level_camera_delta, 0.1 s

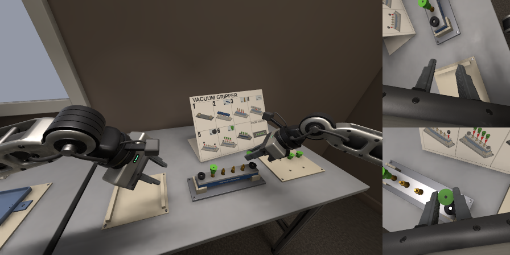R 219 325 360, -47 80 37, 62 0 78, 24. L -89 279 239, 41 85 34, -31 48 -82, 36. Base. Camera 434, 0 50 87, 100 0 0

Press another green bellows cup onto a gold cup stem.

R458487484500481500476 L500500500
